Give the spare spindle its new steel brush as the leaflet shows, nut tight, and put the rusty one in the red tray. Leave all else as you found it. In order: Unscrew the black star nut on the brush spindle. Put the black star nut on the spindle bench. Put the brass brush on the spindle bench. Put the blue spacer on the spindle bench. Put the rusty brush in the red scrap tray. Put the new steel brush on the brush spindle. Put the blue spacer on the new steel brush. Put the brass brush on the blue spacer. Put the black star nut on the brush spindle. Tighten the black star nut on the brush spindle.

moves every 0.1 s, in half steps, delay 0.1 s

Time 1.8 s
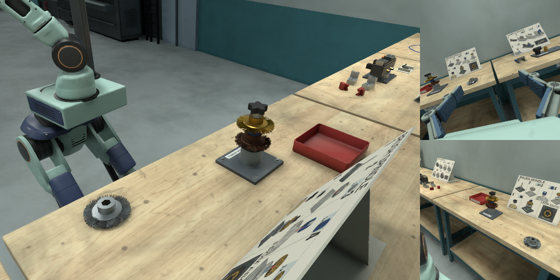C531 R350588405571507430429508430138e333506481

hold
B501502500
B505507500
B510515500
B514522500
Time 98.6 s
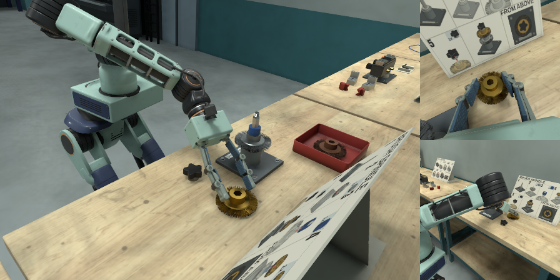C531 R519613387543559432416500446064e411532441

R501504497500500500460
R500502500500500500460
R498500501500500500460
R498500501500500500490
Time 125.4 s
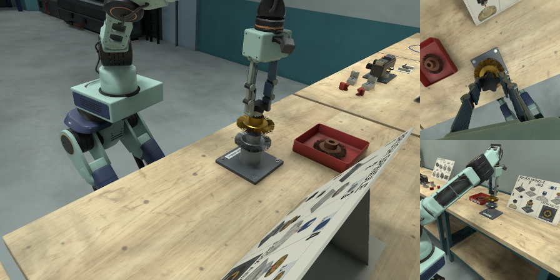C531 R533578427500600500419500442047e450523451

R500500500500500500500
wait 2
R498500501500544500500
R498500501500590500500e501488508
R499500503500606500500
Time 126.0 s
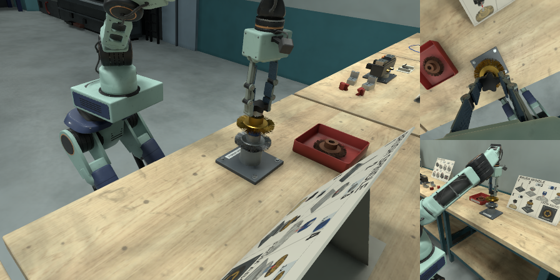C531 R533578427500600500411500454047e450522452

R501500502500606500500
R501500502502606499500
R501500502502604499500e503486514
R503500501500606500500
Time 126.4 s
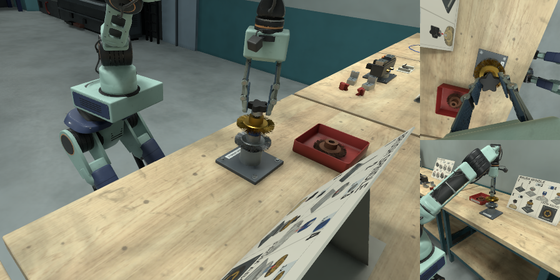C531 R533578428500600500406500533047e450518455

R503500501500608500500
R503500501500604500500e505486515
R504500501500604500500
R504500501499606498500
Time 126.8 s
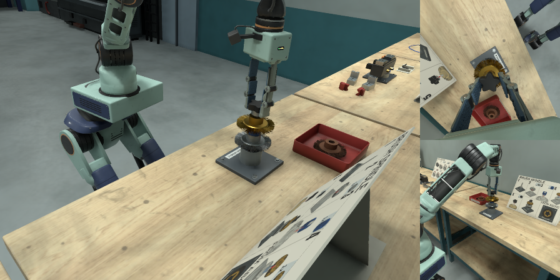C531 R533578428500600500458500591047e451515459

R504500501499606498500
R506500498499606498500e507490514
R506500498499608498500
R505500496499606498500
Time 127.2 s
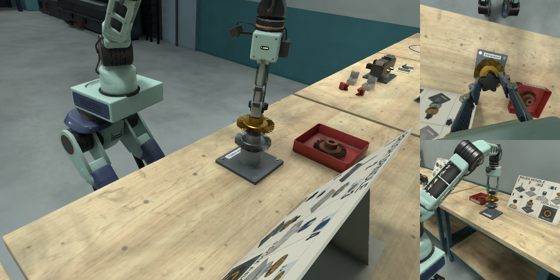C531 R533578428499600500538500593047e453512463

R505500496499604498500
R503500497499604498500
R503500497499608498500e505492513
R502500495499606498500
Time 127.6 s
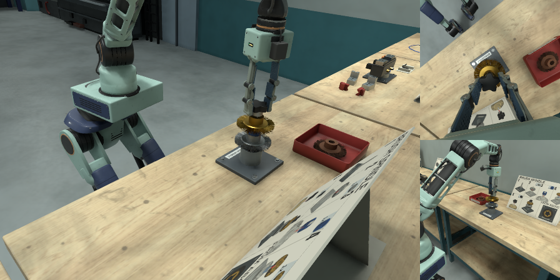C531 R534578428499600500589500546047e456509467

R502500495499606498500
R501500496499604498500
R501500496497606499500
R501500496497608499500e505492515
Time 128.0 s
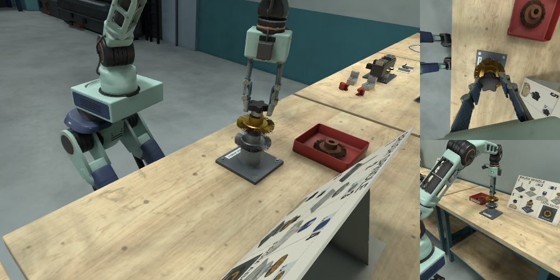C531 R534578428500600501591501458047e458508470

R499500496498608501500
R499500496498606501500
R499500496498604501500
R497500499498608501500
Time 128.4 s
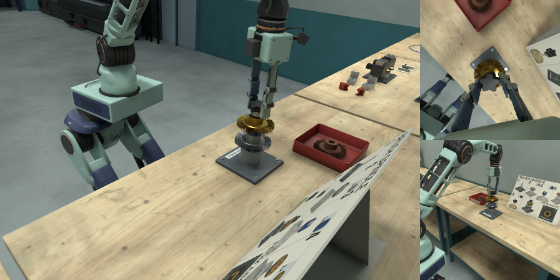C531 R534579428500600501532501405047e459507473

R497500499498600501500e505494513
R497500499498562501500
hold
hold
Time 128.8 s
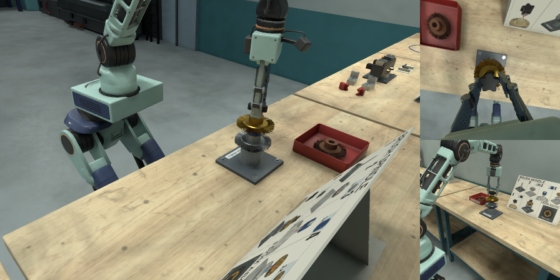C531 R534579427500600500466501406047e461506476

R499500498498500501500
R499500498498500501516
hold
hold
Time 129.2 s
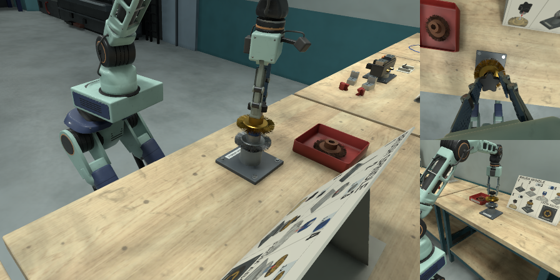C531 R534579427500600500465500406050e461506476

R501500502500500500500
R501500502500492500500
R501500502500456500500
R501500502500416500500
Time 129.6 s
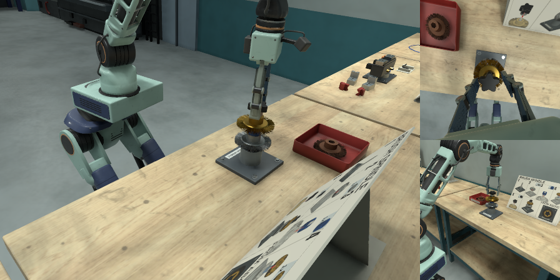C531 R534579427500600500472500404063e461505476

R500500500500400500500
R500500500500396500500
R500500500500396500500e489506481
R500500500500394500500
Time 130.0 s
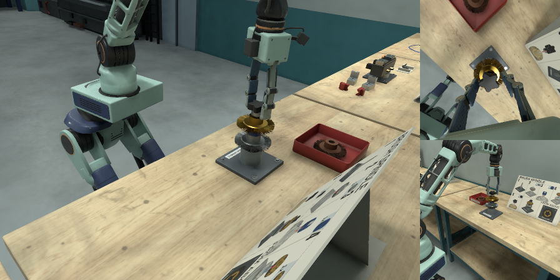C531 R534579427500600500546500411063e459506474

R500500500500394500500
R501502502500398500500
R500500500500398500500e491510480
R500500500498396501500
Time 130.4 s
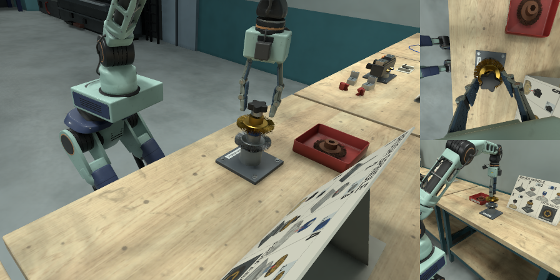C531 R534579428500600500596500471063e457507470

R500500500498394501500
R501500502500396500500e493512479
R500500500501398502500
R499500498500396500500
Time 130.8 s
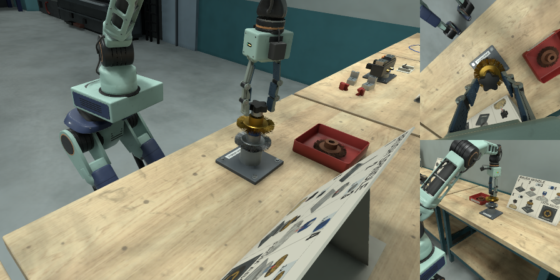C531 R534579428500600500587500549063e455509466

R503500501500396500500
R500500500500394500500e493514479
R500502500500394500500
R500502500500396500500
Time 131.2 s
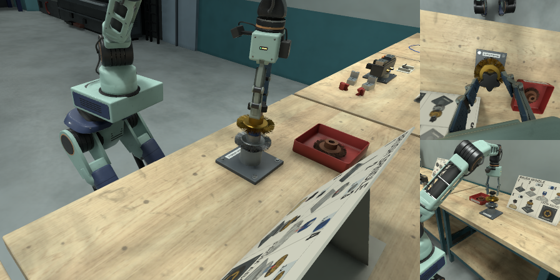C531 R534579428500600500525500597063e453512462

R501500502498396501500e495516480
R500500500498396501500
R500500500500398500500
R501500502501396502500
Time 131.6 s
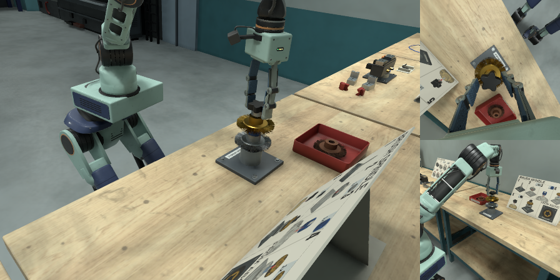C531 R534579428500600500448500585063e451515458

R500500500498396501500e497520480
R500502500500398500500
R500500500500398500500
R503500501500394500500
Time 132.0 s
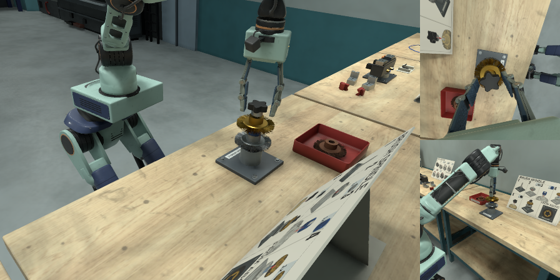C531 R534579428500600500402500522063e451519454

R500500500500396500500e499518484
R499500498498404501460
R500502500498436501460
R501500502500470500460
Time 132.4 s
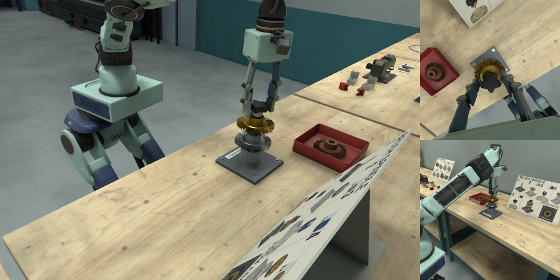C531 R534579428500600500410500456060e451523451

R500500500500490500460
R500500500500498500490
R500500500500502500490
R500500500500502500490
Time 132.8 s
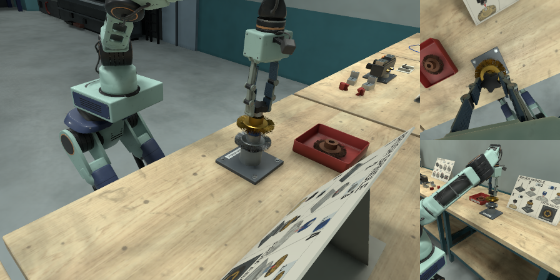C531 R534579428500600500418500443047e451523451

hold
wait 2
R500500500500544500500e501498502
R500500500500590500500
R502500499502606499500
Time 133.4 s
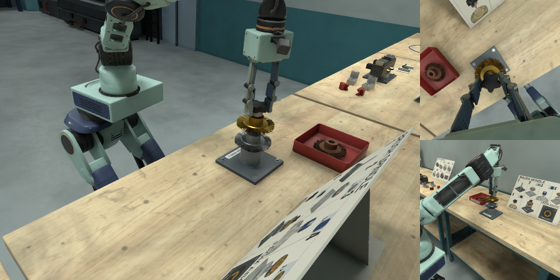C531 R534579428500600500406500465047e451523451

R502500499502606499500
R502500499500606500500e501486515
R502500499500604500500
R502500499499606498500
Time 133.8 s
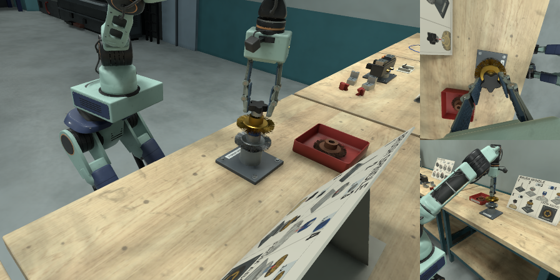C531 R534579427500600500410500544047e451519455

R502500499499604498500
R502500499500604500500e503486514
R502500499500606500500
R502500499499604498500
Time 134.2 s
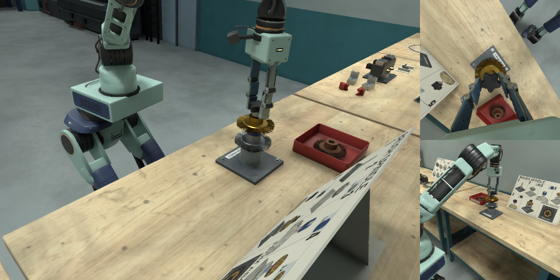C531 R533579427500600500469500595047e452515458

R502500499500606500500
R502500499500608500500e506490517
R502500499499606498500
R501500497499604498500
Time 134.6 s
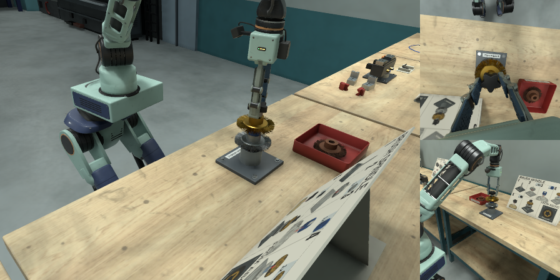C531 R533579428500600500539500592047e453512462

R501500497500608500500
R501500497500606500500e505490515
R501500497499606498500
R501500497497606499500
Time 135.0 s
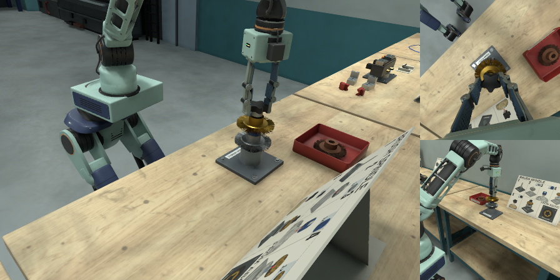C531 R533579428500600501596500527047e455509466

R501500497498608501500
R501500497500606500500e507494514
R501500497500606500500
R501500497498606501500
